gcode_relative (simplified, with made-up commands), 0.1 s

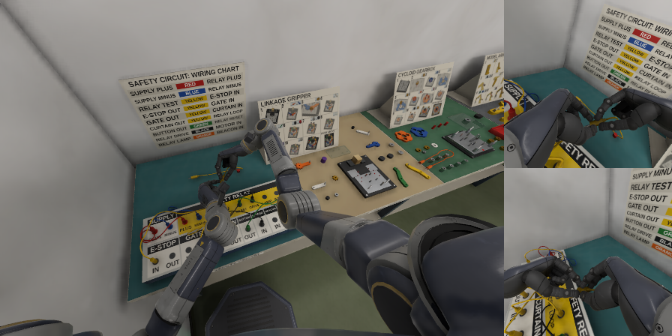R 528 14 141, -57 36 -73, 54 84 0, 3, tips 15 37 125, 24 54 125, 6 57 126, -10 41 57, -22 41 51. L 507 32 134, 72 -44 -53, -53 -85 -1, 2, tips 16 -33 125, 16 -56 126, 7 -44 68, -10 -41 61, -22 -40 55. Base. Head -11 52. Camera 108 -14 708, 61 -12 -78, -19 -98 0

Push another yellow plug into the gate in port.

T1 G91 G1 X0.0 Y0.0 Z0.0 A0.0 B0.0 C0.0 S0.0
T2 G91 G1 X0.0 Y0.0 Z0.0 A0.0 B0.0 C0.0 S5.8
T2 M100 (thumb) -0.1 1.6 0.1
T2 M100 (index) 0.0 -2.3 0.1
